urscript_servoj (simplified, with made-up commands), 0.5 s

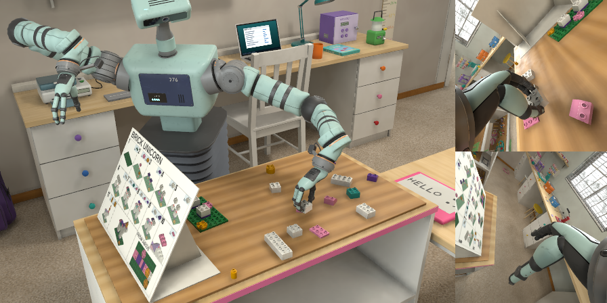R joints 135 74 -96 116 -118 86 -132, 515 -151 333, 3 0 -100, 100 0 3, 81, tips 13 -10 103, 18 89 104, 3 89 105. L joints 14 72 8 81 122 -81 -26, 484 516 69, 2 -2 -100, -79 61 -3, 28, tips 13 -18 104, 20 -59 105, 5 -59 105. Torso joints 174. Base. Camera 1596 545 797, -87 -20 -45, -20 98 -4
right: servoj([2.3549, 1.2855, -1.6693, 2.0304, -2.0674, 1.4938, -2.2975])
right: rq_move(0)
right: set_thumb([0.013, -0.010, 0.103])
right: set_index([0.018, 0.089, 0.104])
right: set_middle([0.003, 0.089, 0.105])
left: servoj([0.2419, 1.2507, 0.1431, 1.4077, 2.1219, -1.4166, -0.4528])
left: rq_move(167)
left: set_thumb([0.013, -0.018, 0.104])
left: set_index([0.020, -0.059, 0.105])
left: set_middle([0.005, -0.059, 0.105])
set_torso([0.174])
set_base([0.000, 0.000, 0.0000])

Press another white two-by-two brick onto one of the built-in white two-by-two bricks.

left: servoj([0.2573, 1.2640, 0.0823, 1.6781, 2.0109, -1.3434, -0.2180])
left: rq_move(213)
left: set_thumb([0.013, -0.024, 0.104])
left: set_index([0.019, -0.055, 0.104])
left: set_middle([0.005, -0.055, 0.104])
set_base([0.000, 0.000, -0.0005])
